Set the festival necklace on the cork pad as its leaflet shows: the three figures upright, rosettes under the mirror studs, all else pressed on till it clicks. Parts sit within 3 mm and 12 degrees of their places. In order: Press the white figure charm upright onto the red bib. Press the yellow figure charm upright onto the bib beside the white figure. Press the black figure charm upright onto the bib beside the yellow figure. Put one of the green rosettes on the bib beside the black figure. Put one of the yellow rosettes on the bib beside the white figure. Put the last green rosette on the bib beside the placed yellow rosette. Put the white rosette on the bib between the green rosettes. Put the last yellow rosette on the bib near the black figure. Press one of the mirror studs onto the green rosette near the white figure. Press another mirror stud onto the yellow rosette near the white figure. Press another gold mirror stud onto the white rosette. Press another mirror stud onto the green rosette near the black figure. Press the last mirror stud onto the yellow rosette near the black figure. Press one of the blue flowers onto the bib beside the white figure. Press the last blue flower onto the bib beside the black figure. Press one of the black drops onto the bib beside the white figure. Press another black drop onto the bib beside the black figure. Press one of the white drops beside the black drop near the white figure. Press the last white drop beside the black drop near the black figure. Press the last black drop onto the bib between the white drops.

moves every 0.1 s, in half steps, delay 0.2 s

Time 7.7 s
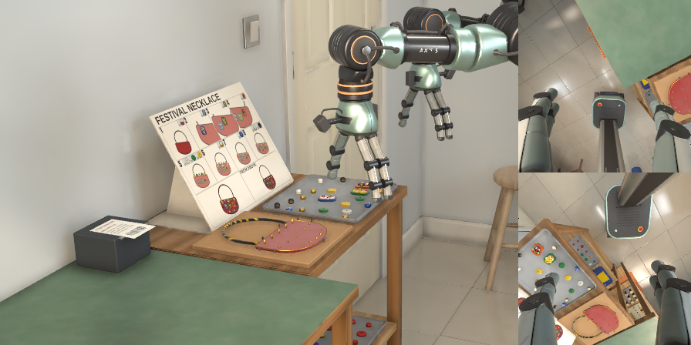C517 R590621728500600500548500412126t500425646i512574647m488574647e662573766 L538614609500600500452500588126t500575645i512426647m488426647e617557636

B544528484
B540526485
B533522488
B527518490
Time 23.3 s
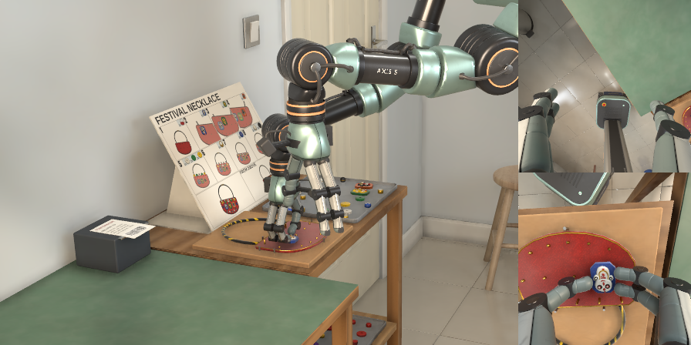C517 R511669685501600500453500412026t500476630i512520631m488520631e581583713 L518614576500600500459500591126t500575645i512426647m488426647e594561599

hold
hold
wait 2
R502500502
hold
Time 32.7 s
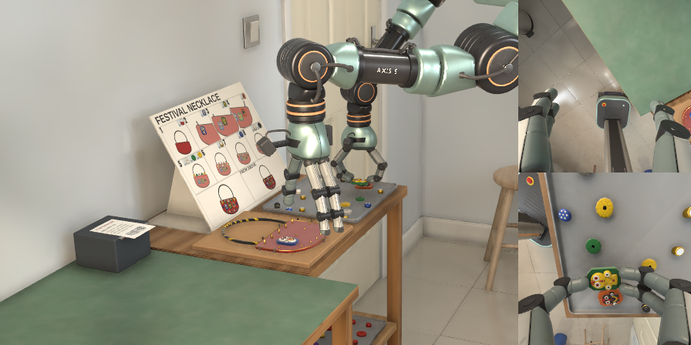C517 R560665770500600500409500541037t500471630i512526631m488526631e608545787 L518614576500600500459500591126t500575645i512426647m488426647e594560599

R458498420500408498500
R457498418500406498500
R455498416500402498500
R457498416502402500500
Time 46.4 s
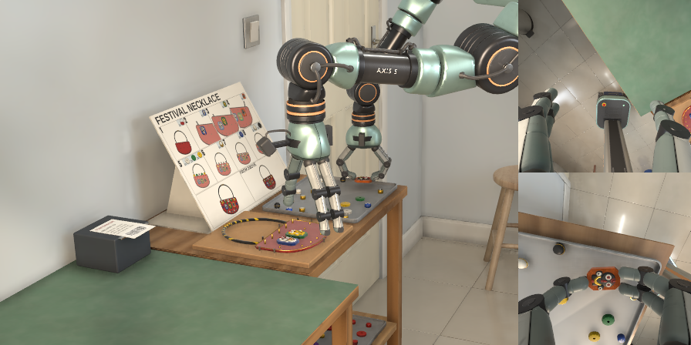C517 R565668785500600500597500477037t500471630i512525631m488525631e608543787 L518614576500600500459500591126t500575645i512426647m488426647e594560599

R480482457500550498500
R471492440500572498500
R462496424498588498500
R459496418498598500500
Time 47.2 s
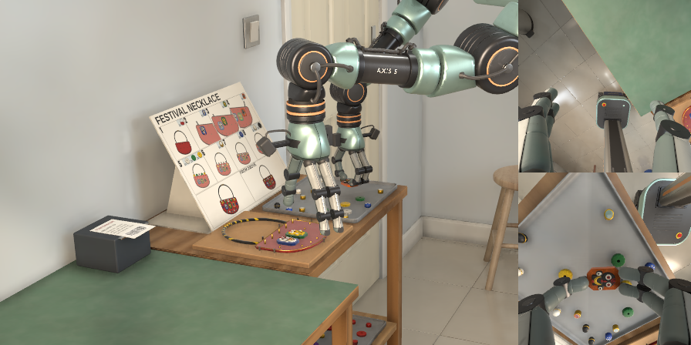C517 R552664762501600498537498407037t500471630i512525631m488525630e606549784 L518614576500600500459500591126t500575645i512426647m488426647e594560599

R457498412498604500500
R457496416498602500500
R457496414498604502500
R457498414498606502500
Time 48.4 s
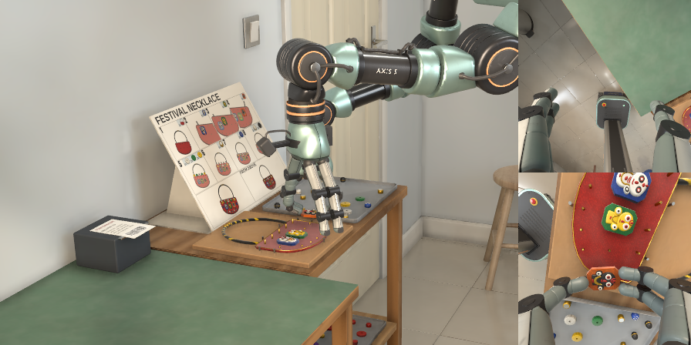C517 R525664710494600501403494522037t500471630i512525631m488525631e600583740 L518614576500600500459500591126t500575645i512426647m488426647e594561599

R495504488500520500500
R498506492500510502500
R502506496500504502500
R502508498
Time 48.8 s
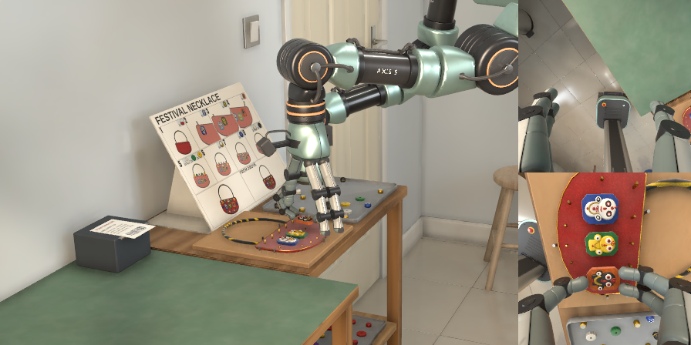C517 R522665704494600503411493546037t500471630i512525631m488525631e597585731 L518614576500600500459500591126t500575645i512426647m488426647e594561599

R502508500500500500500
R502506500
hold
R502500500
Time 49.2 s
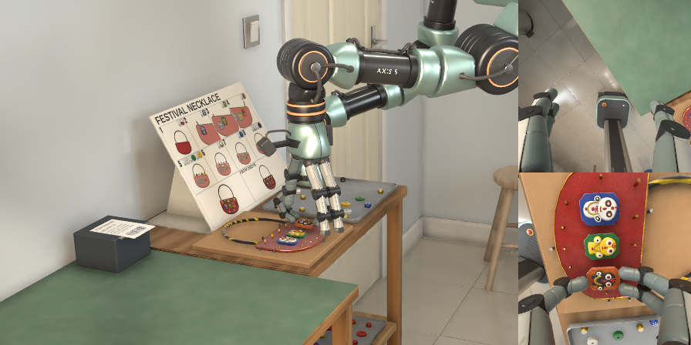C517 R522667704494600503412493546037t500471630i512525631m488525631e597585730 L518614576500600500459500591126t500575645i512426647m488426647e594561599

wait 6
R502500502
R502502502
R502504502
R502506500
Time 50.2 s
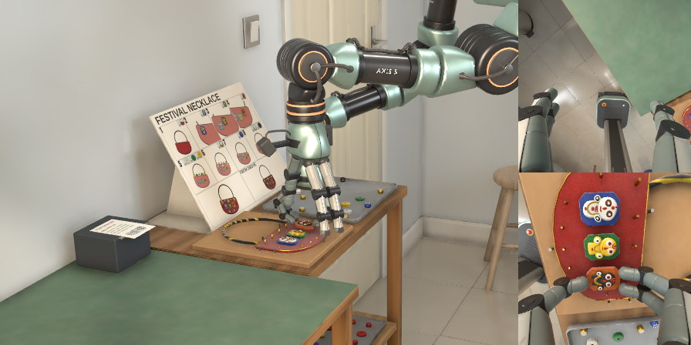C517 R522668704494600503412493546037t500471630i512525631m488525631e596585730 L518614576500600500459500591126t500575645i512426647m488426647e594561599

hold
hold
hold
Rt500502499i500499500m500499500
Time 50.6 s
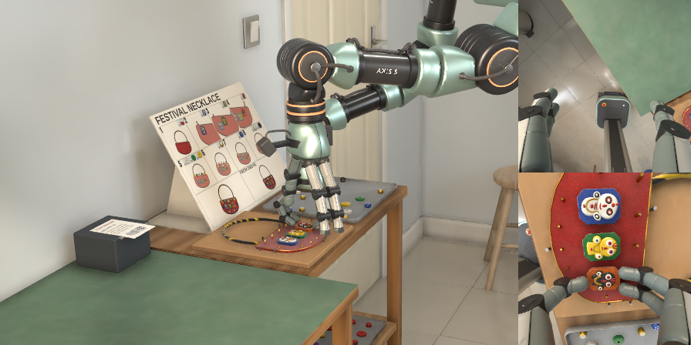C517 R522669704494600503412493546037t500471630i512525631m488525631e596585730 L518614576500600500459500591126t500575645i512426647m488426647e594561599

Rt500499500i500499500m500499500
Rt500498500i500502500m500502500
Rt500497500i500503500m500503500
Rt500496500i500505500m500505500
Rt500498500i500505500
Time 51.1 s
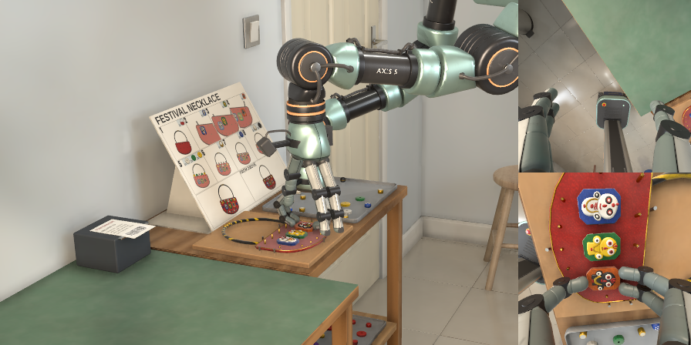C517 R522669704494600503412493546038t500470630i512525631m488526631e596585730 L518614576500600500459500591126t500575645i512426647m488426647e594561599

Rm500503500
hold
R502494500
R502488500
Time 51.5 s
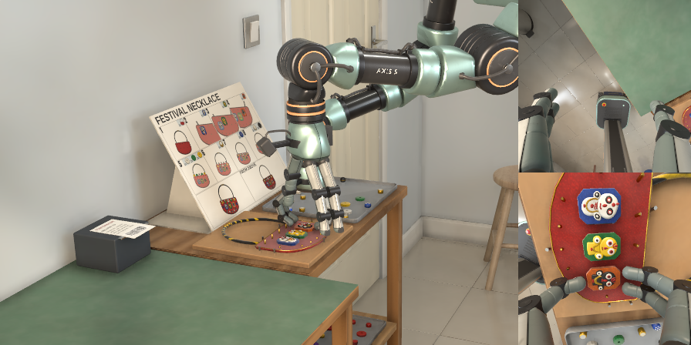C517 R522669704494600503412493546046t500467630i512531631m488530631e596585730 L518614576500600500459500591126t500575645i512426647m488426647e594561599

R490486507500502498500
R467490518498502494500
R461498522498500494500
R477508513
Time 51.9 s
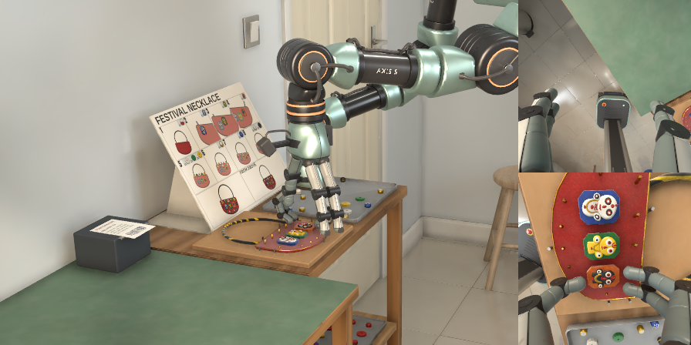C517 R521668705494600503412493547046t500467630i512531631m488531631e596585730 L518614576500600500459500591126t500575645i512426647m488426647e594561599

R496510502
R504506500i500500499
hold
Rt500500501
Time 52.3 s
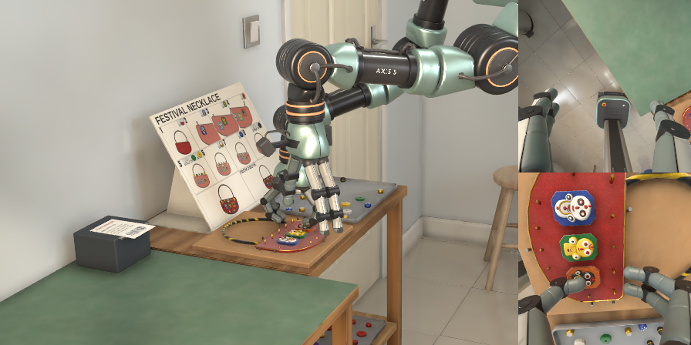C517 R516668708497600502412497547046t500468629i512531631m488531631e589584731 L518614576500600500459500591126t500575645i512426647m488426647e594561599

R502504500500500500500
hold
hold
R502488500t500506501i500492500m500491500
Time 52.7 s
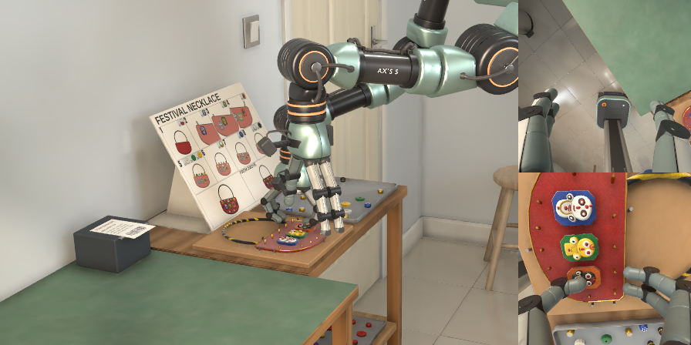C517 R516668707497600501412497547045t500468629i512531630m488531631e589584731 L518614576500600500459500591126t500575645i512426647m488426647e594561599

R504476502i500489500m500489500
R511474511500504502500m500495500
R520482529500508500500t500503500i500495500m500495500
R533490552500516498500t500502500i500497500
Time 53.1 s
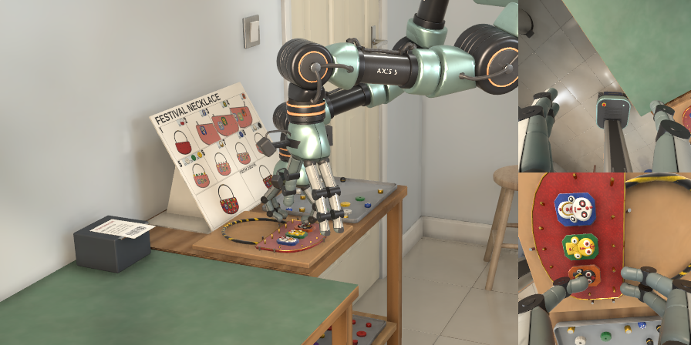C517 R516666708497600501412497547036t500472629i512526630m488525631e589584732 L518614576500600500459500591126t500575645i512426647m488426647e594561599

R544496574498522498500t500502500i500499500
R555498591498528498500t500503500
R560500601498530498500t500500499i500499500m500499500
R555508595498530498500t500501499i500498500m500498499
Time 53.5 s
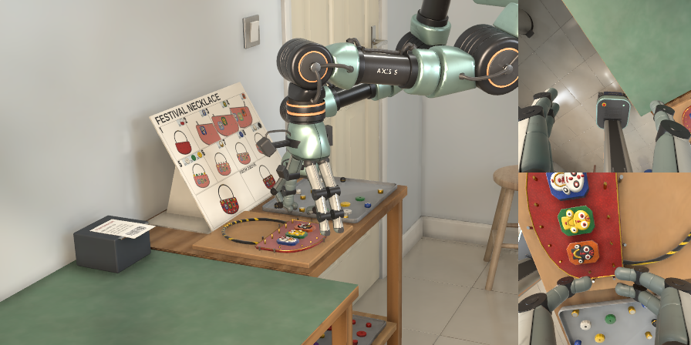C517 R521664717498600501417498555028t500475630i512520630m488521631e594582742 L518614576500600500459500591126t500575645i512426647m488426647e594561599

R551514585498526498500i500499500m500499500
R537518562498520498500t500502500i500499500m500499500
R524516539500512500500i500501500m500501500
R513510517500506500500t500502501
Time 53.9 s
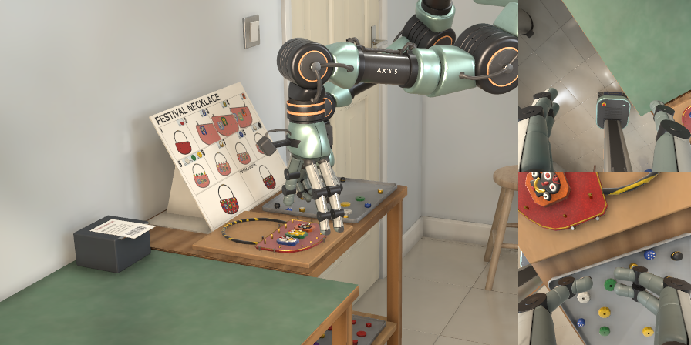C517 R533666737500600500430500571025t500477629i512519630m488519630e601573760 L518614576500600500459500591126t500575645i512426647m488426647e594561599

R506502506
hold
hold
hold
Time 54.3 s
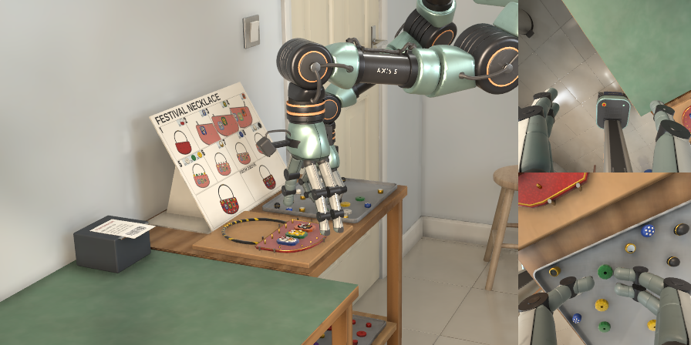C517 R536668742500600499434500575024t500479630i512520630m488520630e602571764 L518614576500600500459500591126t500575645i512426647m488426647e594560599

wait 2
R502508496
R502516496
R502520496
R502518498
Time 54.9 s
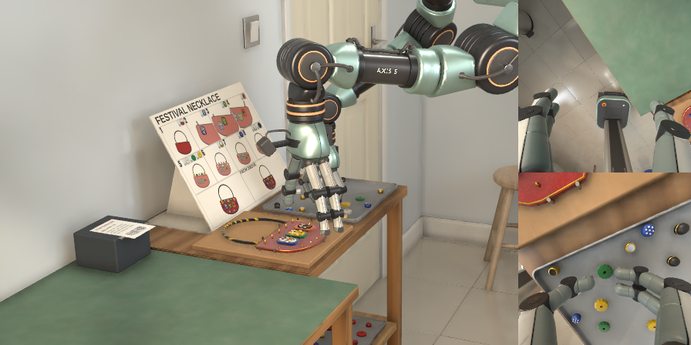C517 R536669742500600500434500575024t500479630i512520630m488520630e602571763 L518614576500600500459500591126t500575645i512426647m488426647e594561599

R502514500
R502508502
hold
hold
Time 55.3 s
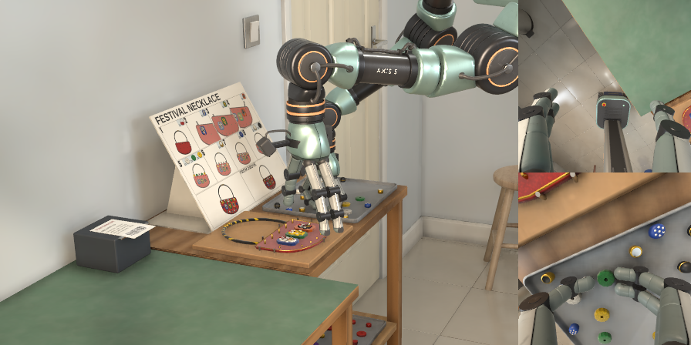C517 R536673742500600500434500575024t500479630i512520630m488520630e601574760 L518614576500600500459500591126t500575645i512426647m488426647e594561599

hold
Rt500505500i500495500m500495500
hold
Rm500495500
Rt500501500i500495500m500498500
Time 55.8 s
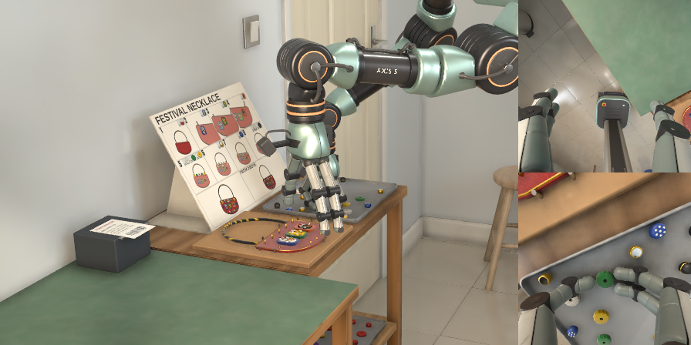C517 R535674742500600500434500575020t500481630i512518630m488518630e601574760 L518614576500600500459500591126t500575645i512426647m488426647e594561599

Rt500500499i500499499
Rm500499499
R502496498
R502492498t500502499i500498499m500498499
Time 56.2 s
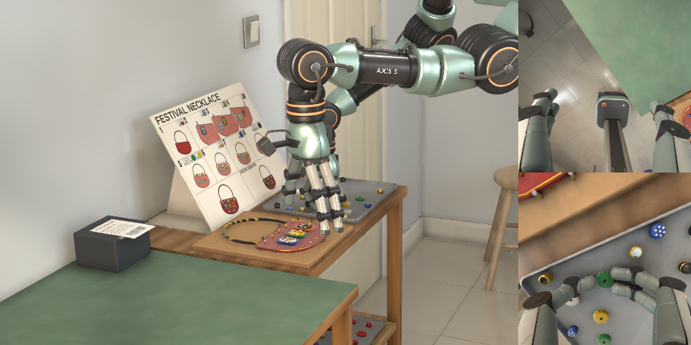C517 R535674742500600500434500575017t500482630i512516631m488516631e601574760 L518614576500600500459500591126t500575645i512426647m488426647e594561599

R502484500
R502476500i500498500
R502478500
R504488500
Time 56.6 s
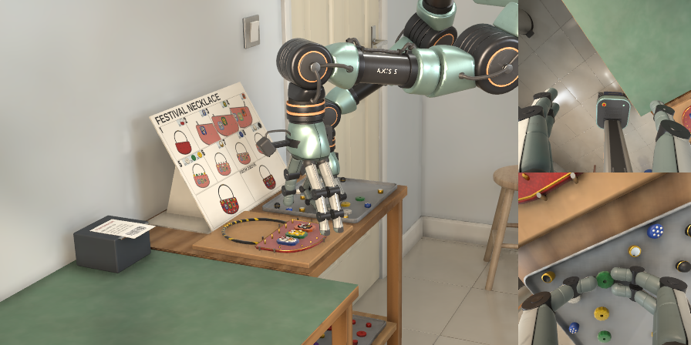C517 R535671742500600500434500575017t500482629i512516630m488516630e602573761 L518614576500600500459500591126t500575645i512426647m488426647e594561599

hold
hold
R502486498
R500474496
R495468490
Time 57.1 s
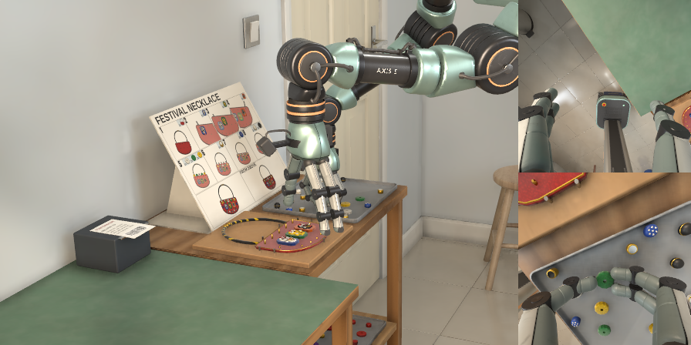C517 R536670742500600500434500575017t500482629i512516631m488516631e602572762 L518614576500600500459500591126t500575645i512426647m488426647e594561599

R489472479
R476482459500502500500
R463492442500504500500
R454496430
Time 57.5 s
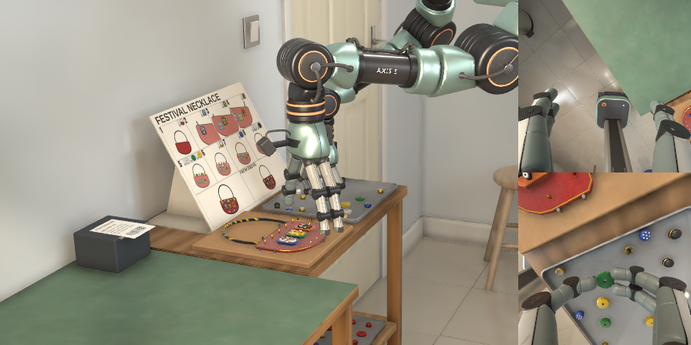C517 R534665740500600500434500575017t500482629i512516631m488516631e601571764 L518614576500600500459500591126t500575645i512426647m488426647e594561599

R450498423502502500500
R447498419502504500500
R449498419500504500500
R452498427
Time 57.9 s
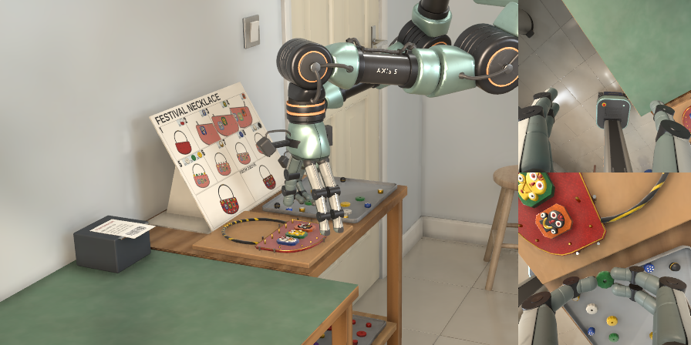C517 R523664724500600500436500577017t500482629i512516631m488516631e593580746 L518614576500600500459500591126t500575645i512426647m488426647e594561599

R458500436500502502500
R471500453
R484500471
R493502486
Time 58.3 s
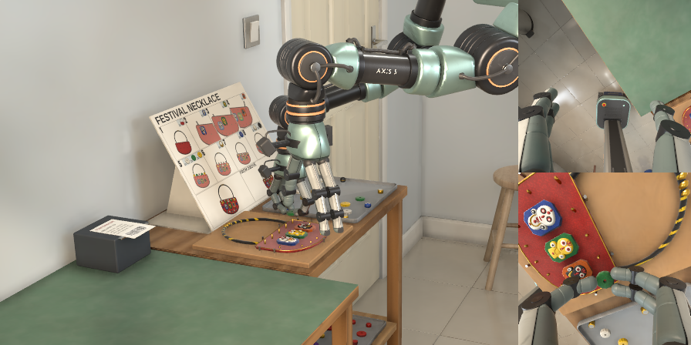C517 R514665711500600500437500578017t500482629i512516631m488516631e587582735 L518614576500600500459500591126t500575645i512426647m488426647e594561599

R498504492
R500506498500502500500
R502506500
R502504500
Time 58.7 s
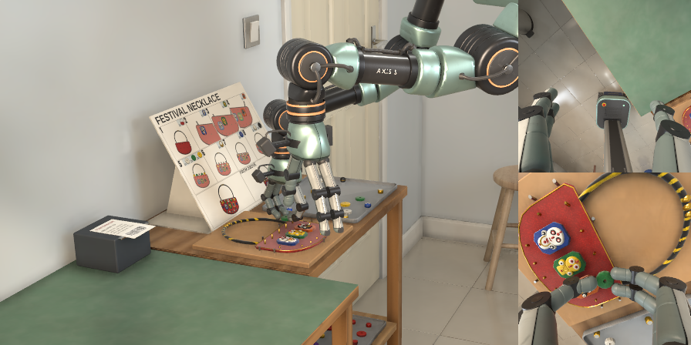C517 R512666707500600500438500578017t500482629i512516631m488516631e584583731 L518614576500600500459500591126t500575645i512426647m488426647e594561599

R502502500
R502502500
hold
hold
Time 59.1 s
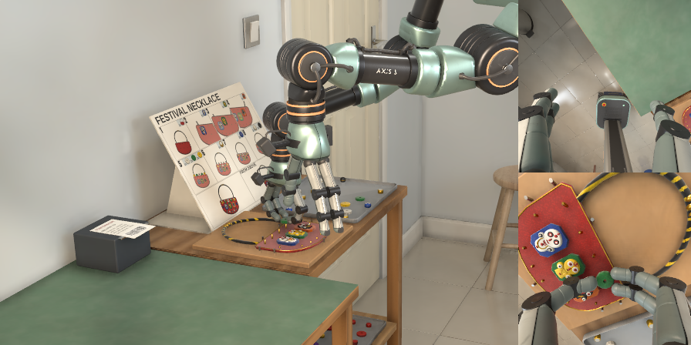C517 R512667707500600500438500579017t500482629i512516631m488516631e584583730 L518614576500600500459500591126t500575645i512426647m488426647e594561599

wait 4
R502498500i500498498
R502500500
R502504500
R502506500
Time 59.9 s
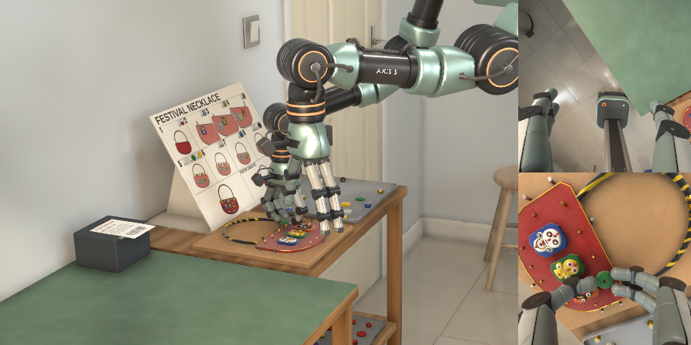C517 R512667707500600500438500579017t500482629i512516631m488516631e584583730 L518614576500600500459500591126t500575645i512426647m488426647e594561599

hold
hold
R502498500
hold
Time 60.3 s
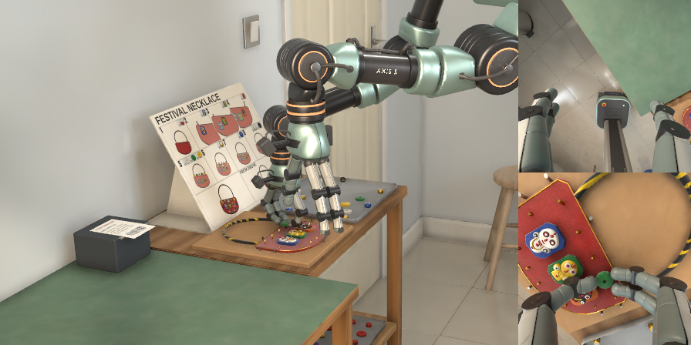C517 R512669707500600500438500579017t500482629i512516630m488516630e583583729 L518614576500600500459500591126t500575645i512426647m488426647e594561599

hold
R502500500
R502502500
R502502500
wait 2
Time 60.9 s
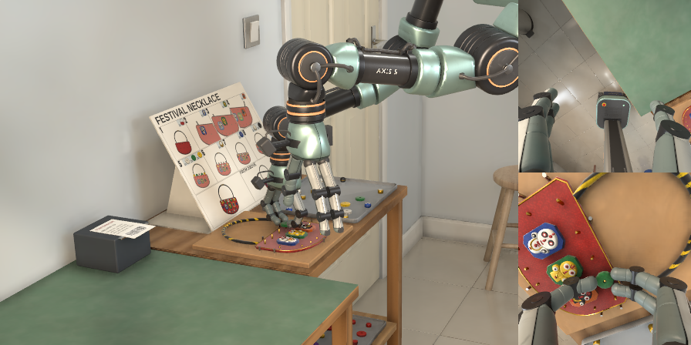C517 R512669707500600500438500579017t500482629i512516630m488516630e583583729 L518614576500600500459500591126t500575645i512426647m488426647e594561599

hold
Rt500501500i500499500m500499500
Rt500500499i500499500m500499500
Rt500498500i500502500m500502500
Rt500497500i500503500m500503500
Rt500497500
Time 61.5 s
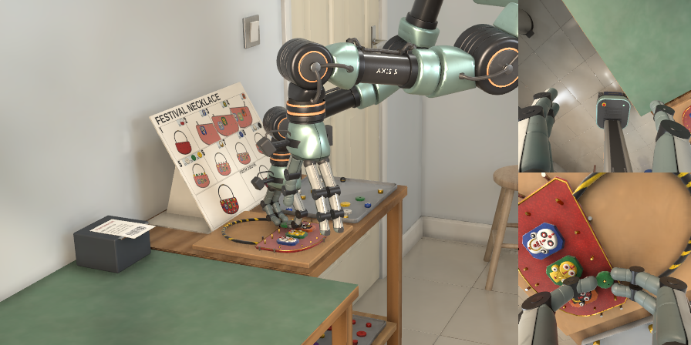C517 R512669707500600500438500579017t500482629i512516630m488516631e583583729 L518614576500600500459500591126t500575645i512426647m488426647e594561599

Ri500503500m500503500
hold
hold
hold
hold
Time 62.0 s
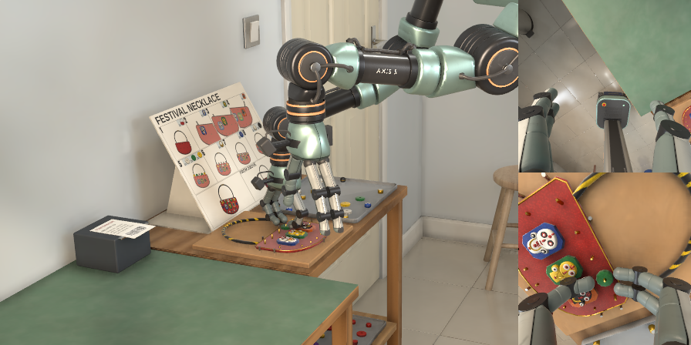C517 R512669707500600500438500579024t500479629i512520630m488520631e583583729 L518614576500600500459500591126t500575645i512426647m488426647e594561599

R502482500
R504470500
R511472509
R521484523500498500500
R538492540
